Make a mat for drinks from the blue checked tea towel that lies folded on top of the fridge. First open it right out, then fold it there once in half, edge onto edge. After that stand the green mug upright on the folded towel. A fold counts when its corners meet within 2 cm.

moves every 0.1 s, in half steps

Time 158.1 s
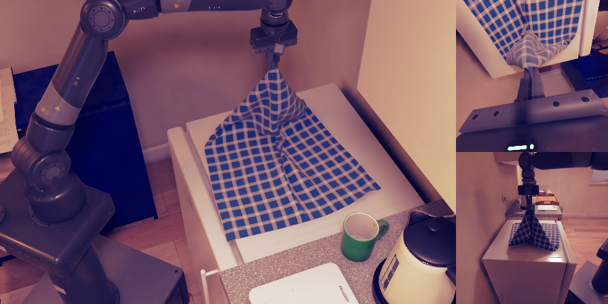C548 R519735533497600508405500467003e421681523

R523550435517500506500
R521558440517500506500
R519562441519500505500
R518562443519500505500
R520562442519500505500
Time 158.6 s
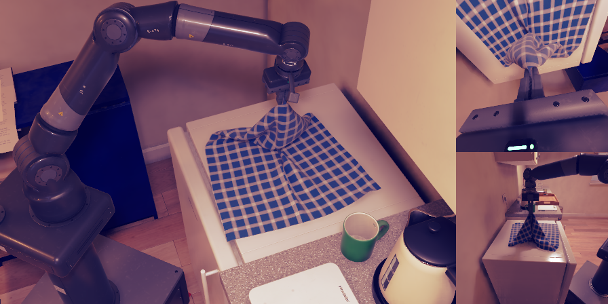C548 R525749517492597524406501467003e430684514

R520564442520500507500
R520564442520502507500
R520566447518502508500
R518568448517500506500
R516570448519500505500
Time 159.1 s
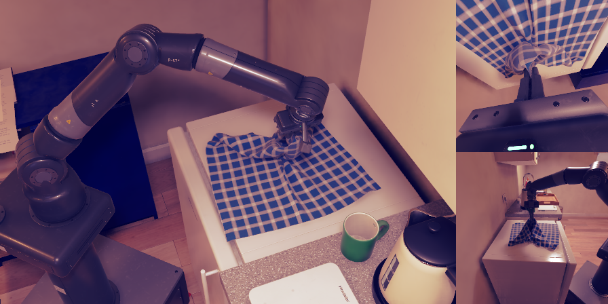C548 R530767503486591539405500467003e443693504

R517570450519500505500
R519570449520500507500
R517568452520500507500e551562454
R515566451517500506500
R515562457517500504500
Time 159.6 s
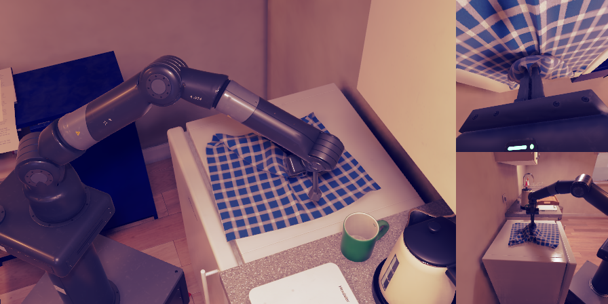C548 R535785490481582554406500467003e456707492

R513552462515500505500
R510538472510502504500
R505520485505500502500
hold
R500500500
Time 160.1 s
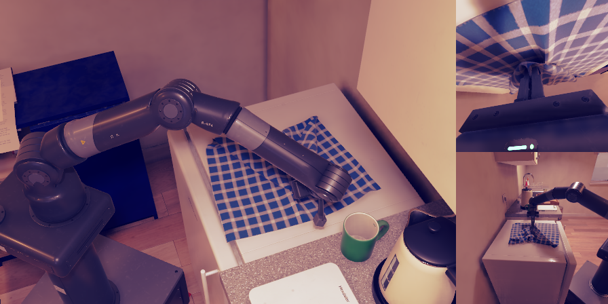C548 R537793484479577561406500467003e461717484

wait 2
R500498500500500500537
hold
R504500494
R506500487
R505500481
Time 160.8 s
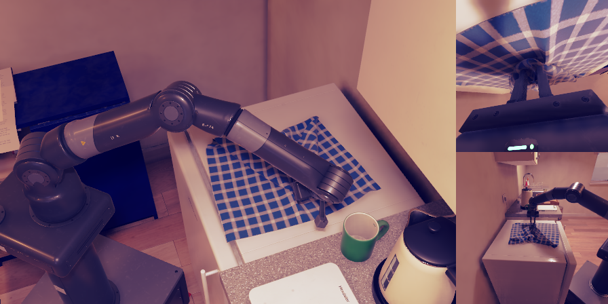C548 R537793482479577561406500467025e461717483

R505500481
R506500483
R506496483498500501521
R509472475490500497500
R509446475483500494540
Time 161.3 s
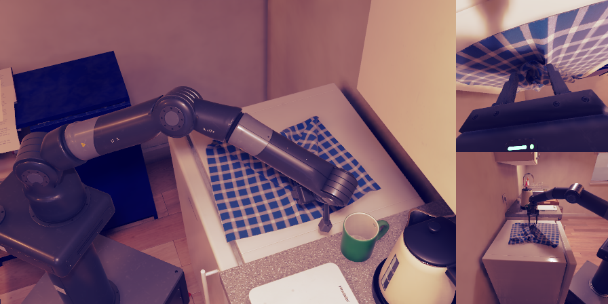C548 R539790476480579557406500467062e462719480

R500426494474500489533
R488422520467500487500
R473422556462500487500
R461430580463500489500
R456436595463500489500e414416614
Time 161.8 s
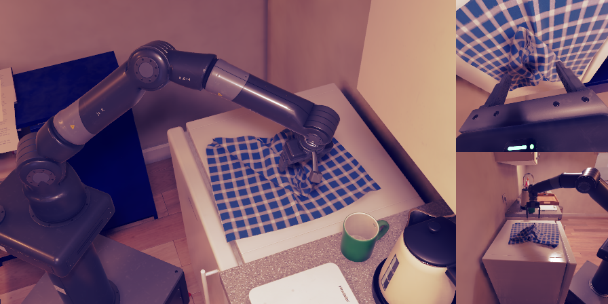C548 R534771488489594532405500468090e449698498

R456442595465500488520e411430607
R453462598468498489500
R452484597470500490500
R458502590475500493500
R464508577480500493500
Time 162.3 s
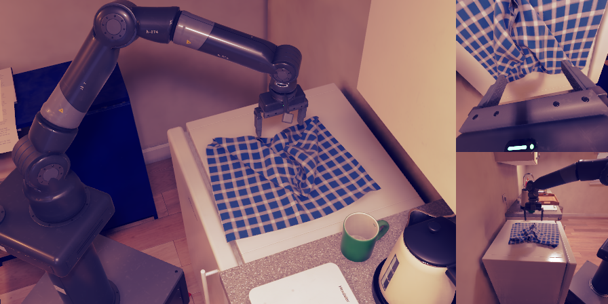C548 R522765512498600507405500468110e428685521

R472510559485500495500
R477508546490498497500
R487504522
R496500510497500499500
hold
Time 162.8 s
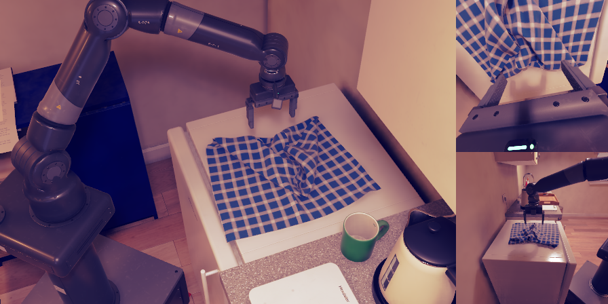C548 R518766520501600500405500468110e421684528

hold
R499508509485480506460
R498516522468460511460
R498522533454446514460
R500522532448440516500
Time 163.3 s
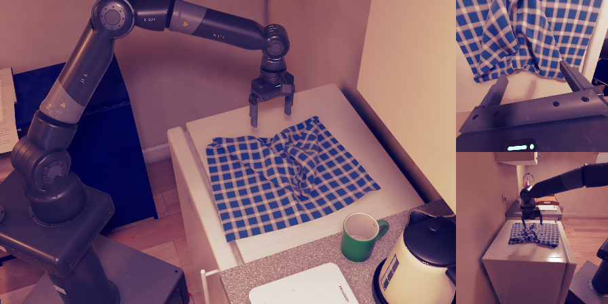C548 R518770524497597475419483444100e422689535

R501522536447436517460
R504520537445436518460
R504520537444436516460
R505520539446436515460
R507518538448436516460
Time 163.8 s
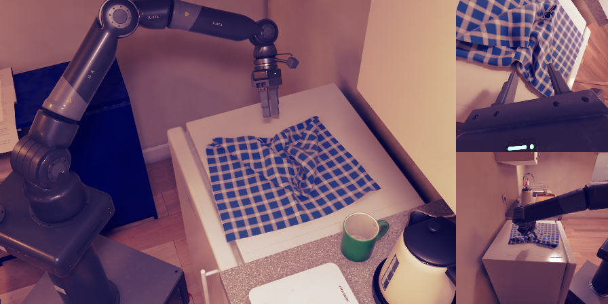C548 R519775533508577437460444427060e419702553

R510520535450440516466
R513526516461456511500
R513532495476474505500
R514532477490488502500
R511528478
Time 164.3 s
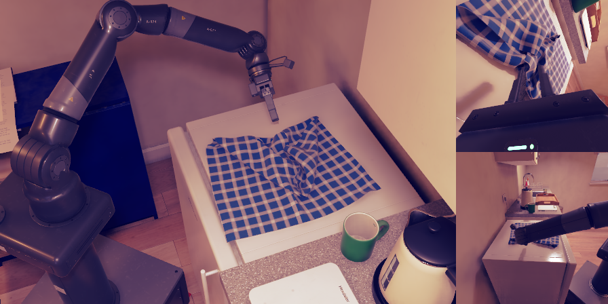C548 R522782535527558423489422438026e415710563

R508518482
hold
hold
hold
R500508494
R500516485
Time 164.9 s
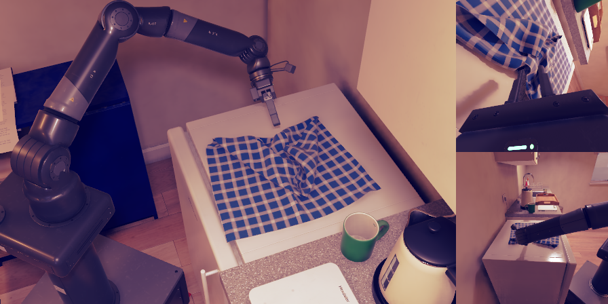C548 R523785533527558423489422438026e416711562

R504520479
R506518478
R508518477
R508516477e508512503
R507514480
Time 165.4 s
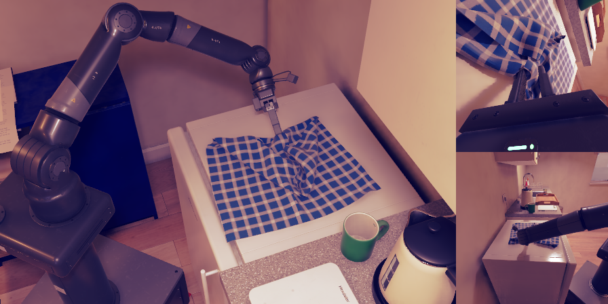C548 R525790527527558423489422438026e418714562

R504512483
R504508488
hold
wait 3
R500500500500500500474
hold
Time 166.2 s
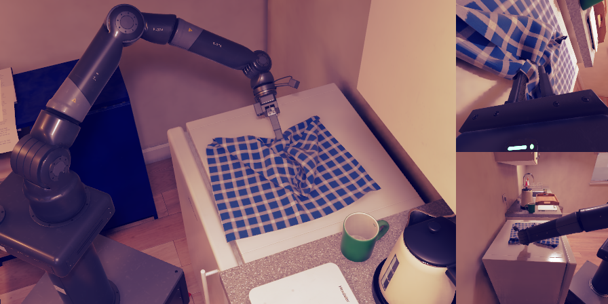C548 R526792525527558423489422438026e419715562

hold
hold
hold
hold
hold
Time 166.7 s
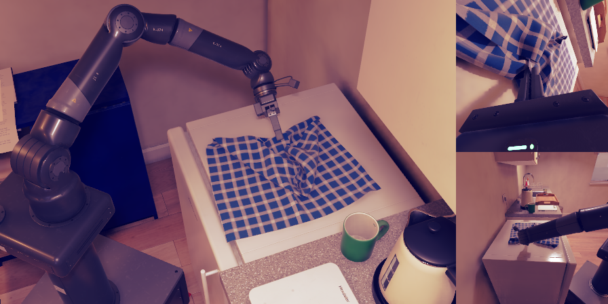C548 R526792525527558423489422438002e419715562

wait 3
R494478500507496508500
R487458499515492516500
R484440498519490520500
R483442500520490522500
R482444499519490520500
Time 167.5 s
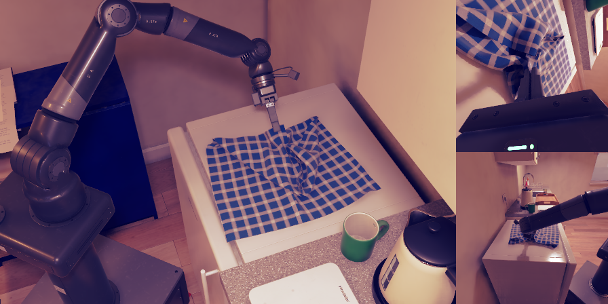C548 R523781525524570432503430429002e417700553

R485454500517490517500
R491472499
hold
R502500499501500502500
hold
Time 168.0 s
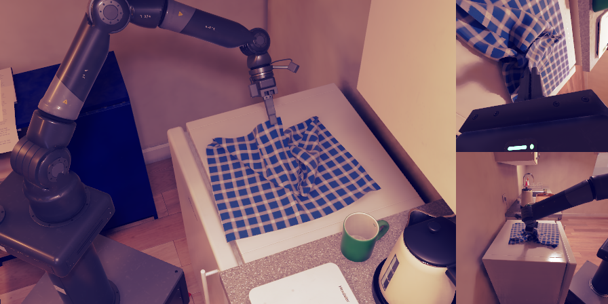C548 R520775525521576439511436424002e416693546

hold
hold
hold
R494486479513512499500
R486472454528524500500
R481462436539532500500
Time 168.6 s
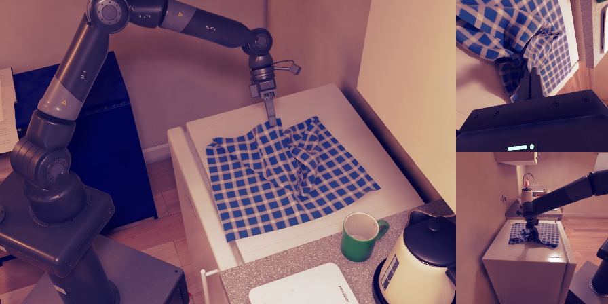C548 R519772520517582445505443418002e416689541

R480460435541534501500
R482458434543536500500
R482458434542538498500
R480470433539538495500
R476482430538538493500
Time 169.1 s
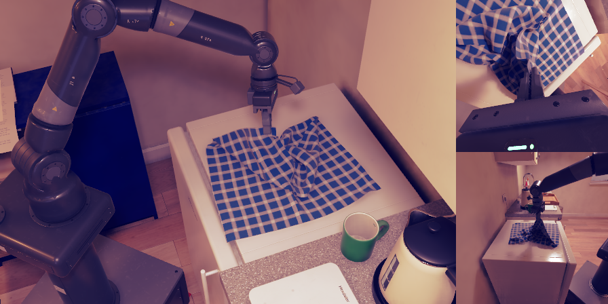C548 R514763503505597474475476406002e415677521

R475498426535538490500
R472508425532540487500
R470516426529540486500
R471516423529540486500
R472520425529540486500
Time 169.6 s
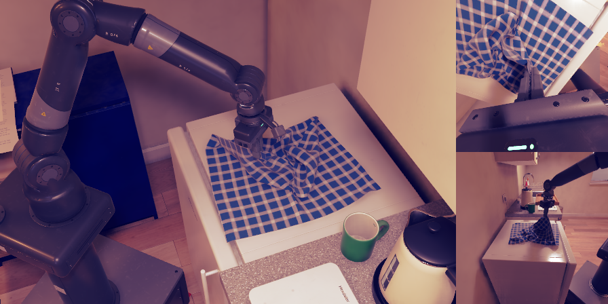C548 R507765483512599500443507418002e410669505

R472524429526538485500
R470534435523536482500
R471544438520534479500
R470552441517532478500
R471556443515532479500
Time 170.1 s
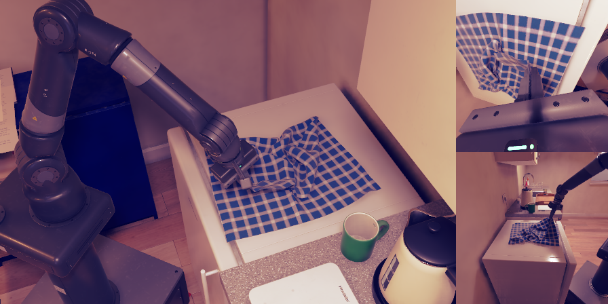C548 R500774466530594514424533444002e406665494

R470556447517532478500
R469558450517532478500
R469558454516530481500
R470556462513526484500
R475548469509522486500
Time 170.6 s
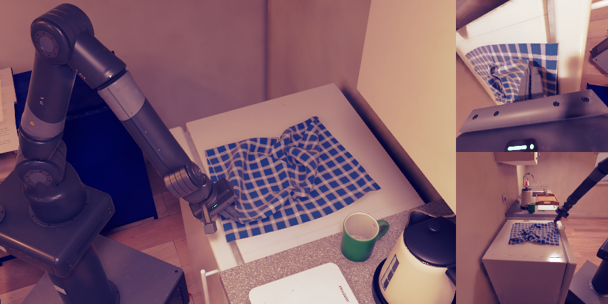C548 R493788455549586516420551469002e407666484

R480536478508518488500
R489520489
R497506497
hold
R502500499500502500500
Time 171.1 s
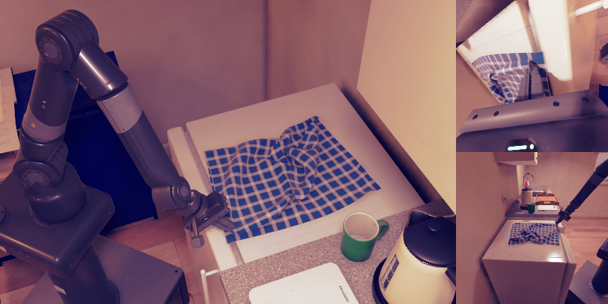C548 R489795451555582514421557479002e410667481

hold
hold
R499502496
R497504493
R496506491
R497504493500498500514
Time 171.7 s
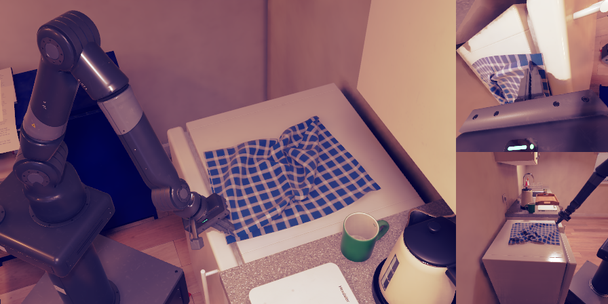C548 R489796450556582514421557480002e411667481

R499502496500500500510
hold
hold
hold
R499500498
R499498498
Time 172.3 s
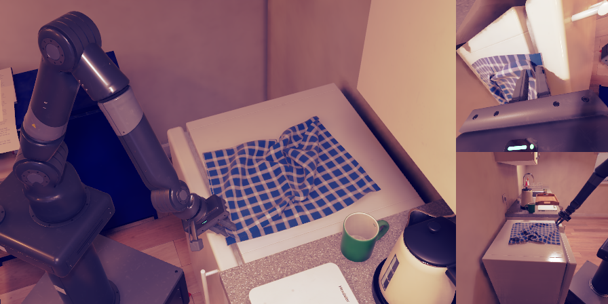C548 R489796449556582514421557480016e411667480

R497494499
R493488499500500500515
R482472499500498500508
R477454501500498500518
R486442519500500500500
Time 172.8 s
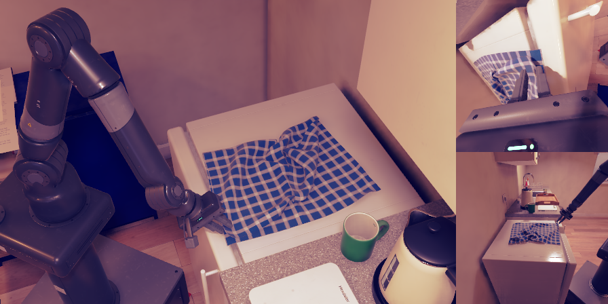C548 R486790449556582514421558480020e404664481

R504440542
R523440564
R536444578
R543452586
R546462587500498500500
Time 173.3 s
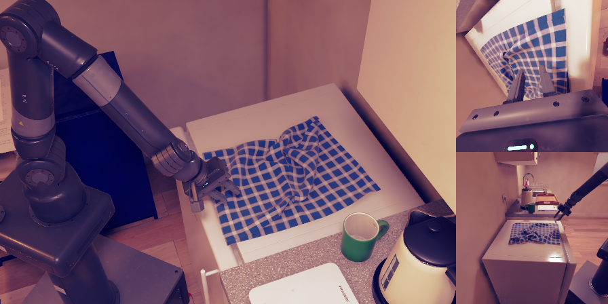C548 R490777463556582514421557480030e390660485

R549480590500496500500
R550496594500494500500
R550506594500492500500
R546506589500492500500
R543506580500494500500
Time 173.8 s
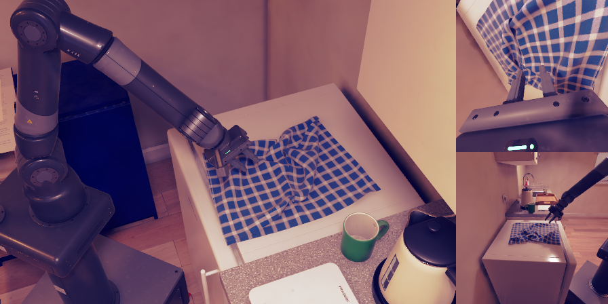C548 R504774489554582517422557475030e396662492

R536504568499496498500
R528502553501496497500
R520502539502496499500
R513500521
hold
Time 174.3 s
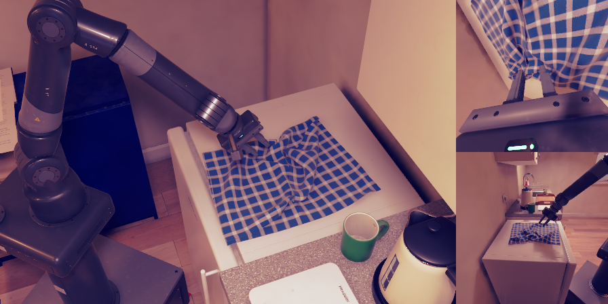C548 R511775502554582519423557473030e402664497

R500498500
hold
R503500503497496499540
R523500521487478501500
R547500542475456503500
R569500559463436504500
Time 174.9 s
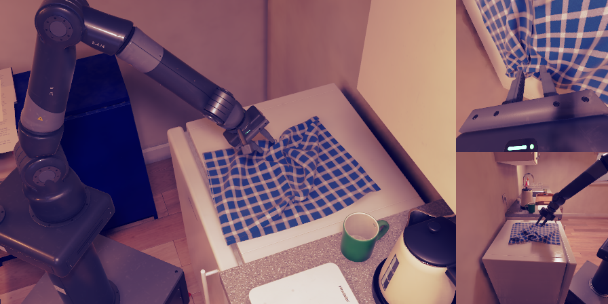C548 R516775506550584520428554457036e406666501

R579500569456424503500
R586502575454418503500
R588502575454416503500
R589508572456416503500
R588518570460416501500
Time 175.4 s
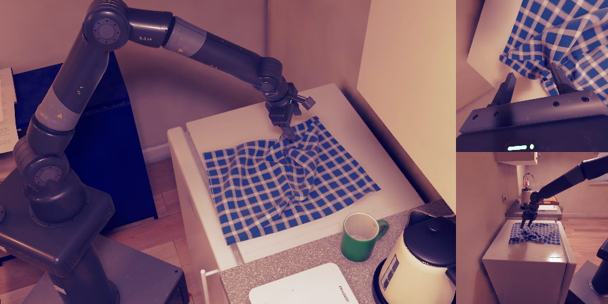C548 R538776525534593514480522404070e426681514

R585538563465416499500
R579556557473420498500
R559568541482442499500
R540570525491466499500
R522560513497486499500e530544512
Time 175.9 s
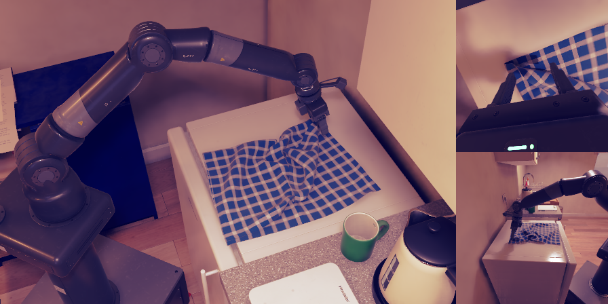C548 R555790537527596511538500407070e445701518

R511548506
R504526505
R502510499500500500500
R500500500
hold
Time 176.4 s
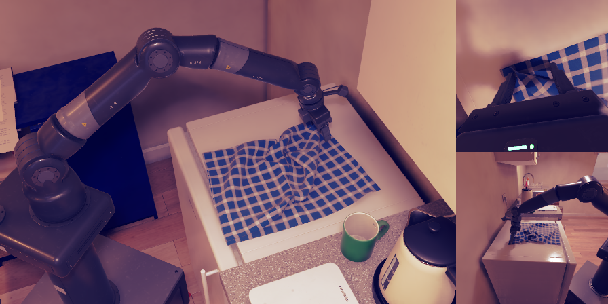C548 R557797538527596511540500408070e448706519

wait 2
R500500500
R500504500
R500508500
R500510500
R500508500502500499500
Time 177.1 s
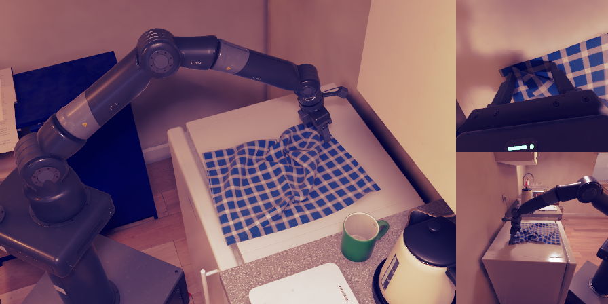C548 R557798538527596511540500408070e448706519

R500500500500500500500
hold
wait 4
R500502500
R502504499502502499500
R517504504501504497500
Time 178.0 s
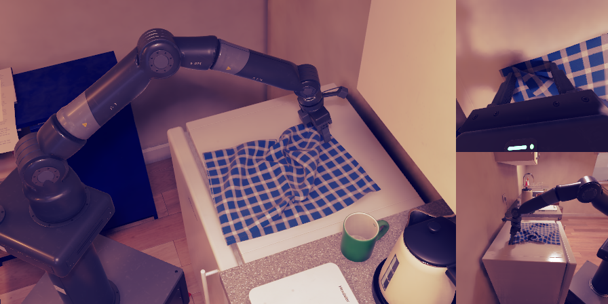C548 R557798538527596512539500408070e448706519

R531502507499506498500
R540502510499508498500
R542502509499510498500
R542502509499510498500
R540502510499510498500
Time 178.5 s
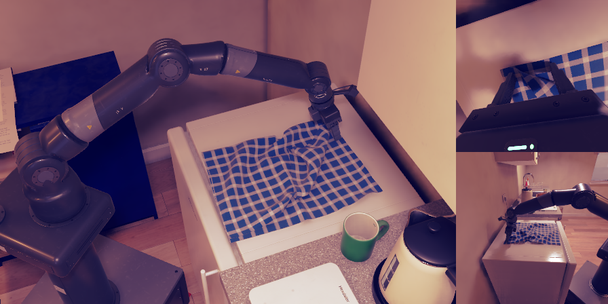C548 R566798540529595510533500406070e454715520

R538502509501508497500
R535498507501508497500
R520470503501506493500
R503438497504506488490
R478408483512516487500
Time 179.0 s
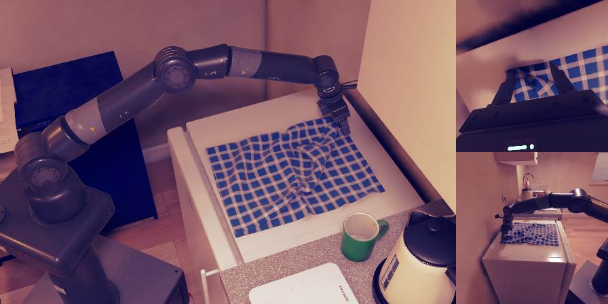C548 R572792542534594510527500404070e455718520

R458410465519534493500
R434416449528558500500
R418432434535576507500
R409442424539584510500
R408456425540584510500
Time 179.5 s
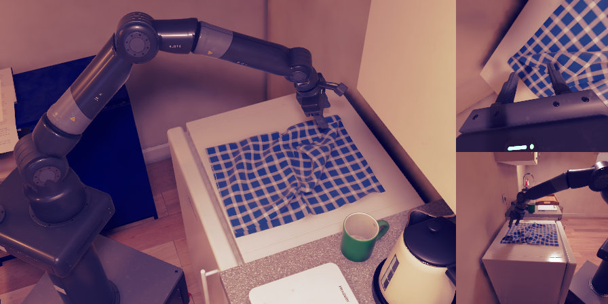C548 R555772528540590514475526407060e436690516

R406484428542582509500
R408510431542578507500
R418524440537570507500
R430522448530560505500
R446520461523546504500
